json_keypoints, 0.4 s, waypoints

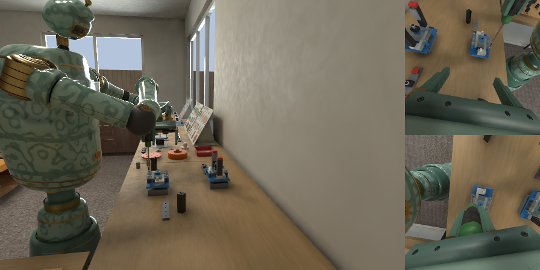R 336 62 997, -3 3 -100, 89 45 -1, 29. L 397 242 940, 0 -71 -71, -100 0 0, 100. Base. Camera 455 -958 1216, 11 97 -20, 99 -11 1
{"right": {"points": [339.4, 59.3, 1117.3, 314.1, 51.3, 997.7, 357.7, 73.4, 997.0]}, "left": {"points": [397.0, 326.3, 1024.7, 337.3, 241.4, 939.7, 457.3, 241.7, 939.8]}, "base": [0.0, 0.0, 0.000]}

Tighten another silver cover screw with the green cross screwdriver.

{"right": {"points": [338.0, 56.8, 1111.3, 326.4, 59.7, 991.4, 345.7, 64.7, 991.3]}, "left": {"points": [397.0, 326.3, 1024.6, 337.3, 241.4, 939.5, 457.3, 241.7, 939.7]}, "base": [0.1, 0.0, 0.000]}
